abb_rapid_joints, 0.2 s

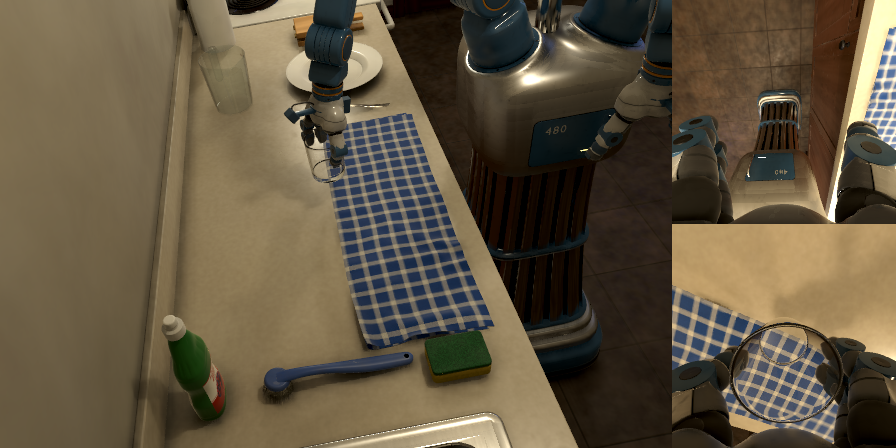R joints 73 12 10 123 -37 20 129, 196 -545 125, 6 -17 -98, -94 -33 0, 67, tips 0 -45 116, 15 44 117, -15 45 117. L joints -46 50 -25 78 2 64 117, 494 -69 250, 0 0 -100, 0 -100 0, 115, tips 0 72 116, 15 -71 117, -15 -71 117. Torso joints 305. Camera 1161 -578 850, -71 2 -70, 14 98 -12
T_ROB_R: MoveAbsJ [72.6,12.1,10.0,123.4,-37.3,20.0,129.3], vmax, fine, tool0;
T_ROB_R: g_MoveTo 67.3;
T_ROB_R: Set_thumb [0.0,-45.4,115.6];
T_ROB_R: Set_index [15.4,44.2,117.3];
T_ROB_R: Set_middle [-15.5,44.7,117.3];
T_ROB_L: MoveAbsJ [-45.9,50.1,-25.2,78.4,1.5,64.0,116.7], vmax, fine, tool0;
T_ROB_L: g_MoveTo 114.6;
T_ROB_L: Set_thumb [0.0,72.0,115.6];
T_ROB_L: Set_index [15.2,-70.7,117.3];
T_ROB_L: Set_middle [-15.2,-70.6,117.3];
Set_torso [305.2];

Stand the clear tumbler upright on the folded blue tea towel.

T_ROB_R: MoveAbsJ [68.1,11.0,11.7,128.3,-46.4,19.6,139.5], vmax, fine, tool0;
T_ROB_R: g_MoveTo 52.5;
T_ROB_R: Set_thumb [0.0,-28.8,112.7];
T_ROB_R: Set_index [14.7,29.3,115.2];
T_ROB_R: Set_middle [-15.1,29.9,115.3];
